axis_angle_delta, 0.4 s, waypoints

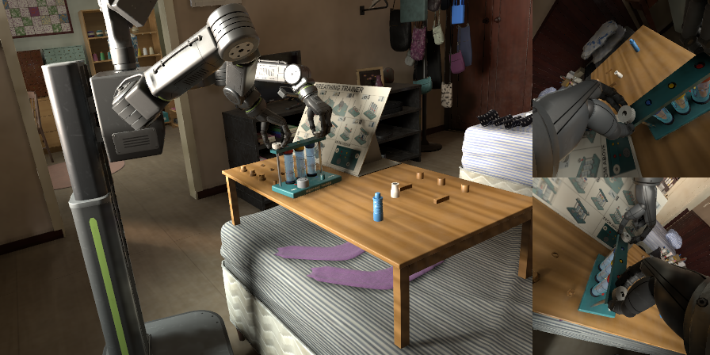R 442 -95 374, -2 0 -100, 100 4 -2, 28, tips 13 19 104, 18 58 106, 3 61 106, -11 53 102, -23 55 92. L 604 -41 374, 0 2 -100, -38 92 2, 29, tips 13 -19 104, 20 -60 106, 6 -59 105, -8 -36 47, -18 -35 43. Base. Camera 107 -1346 698, 22 92 -31, 96 -26 -10

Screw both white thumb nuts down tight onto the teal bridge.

right position: 0.1 -0.3 0.1; rotation: 0.01 -0.02 1.00 40.6; gripper: 3.9; thumb: -0.1 -0.6 0.0; index: -0.1 0.7 -0.1; middle: 0.1 0.4 0.0; ring: 0.0 1.2 0.0; little: 0.0 1.2 0.0
left position: -0.2 -0.2 0.1; rotation: -0.03 -0.01 1.00 40.4; gripper: 3.9; thumb: 0.0 0.6 0.0; index: 0.0 -0.4 -0.1; middle: 0.0 -0.7 0.0; ring: 0.0 0.1 0.6; little: 0.0 0.2 0.5
base: 0.0 0.0 0.0
